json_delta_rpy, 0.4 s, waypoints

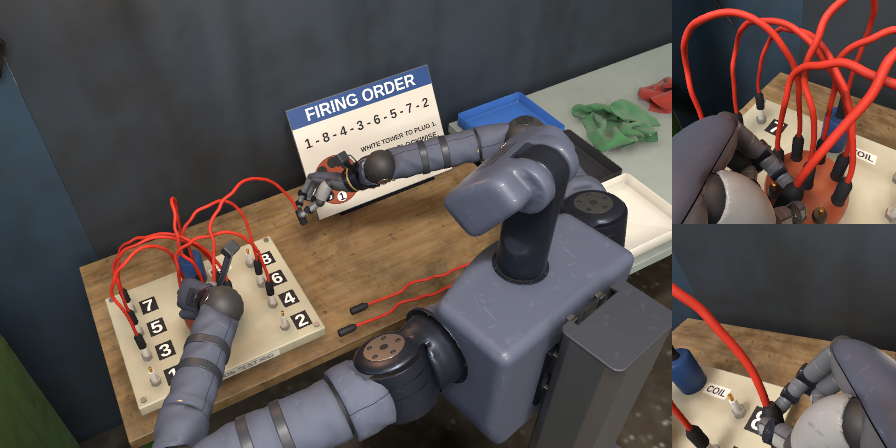R 641 -3 188, 6 72 -69, 100 -9 0, 0, tips 22 37 123, 16 58 125, 6 45 62, -10 43 56, -22 42 51. L 547 286 211, 34 -49 -80, -82 -57 0, 5, tips 16 -33 124, 16 -59 126, 7 -45 61, -10 -43 55, -22 -42 51. Base. Camera -308 571 1218, 59 -41 -70, -62 -78 -6

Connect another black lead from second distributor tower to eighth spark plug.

{"right": {"position": {"x": 46.6, "y": 83.9, "z": -7.1}, "rotation": {"roll": 6.6, "pitch": -1.2, "yaw": -1.6}, "thumb": {"thumb_x": 0.0, "thumb_y": 38.5, "thumb_z": -21.5}, "index": {"index_x": 8.9, "index_y": -38.0, "index_z": -24.0}, "middle": {"middle_x": 0.0, "middle_y": 0.1, "middle_z": 0.6}, "ring": {"ring_x": -0.4, "ring_y": -0.5, "ring_z": 0.0}, "little": {"little_x": 0.5, "little_y": -0.4, "little_z": 0.1}}, "left": {"position": {"x": 34.7, "y": 36.3, "z": -18.1}, "rotation": {"roll": -10.0, "pitch": -7.0, "yaw": 11.1}, "grip": 0.00, "thumb": {"thumb_x": 2.3, "thumb_y": -21.7, "thumb_z": -8.2}, "index": {"index_x": 3.9, "index_y": 21.3, "index_z": -8.8}, "middle": {"middle_x": 0.0, "middle_y": -0.2, "middle_z": -0.2}, "ring": {"ring_x": -0.2, "ring_y": -0.1, "ring_z": -0.3}, "little": {"little_x": 0.6, "little_y": 0.5, "little_z": -0.4}}, "base": {"forward": -0.1, "left": 0.0, "turn_left": 0.0}}
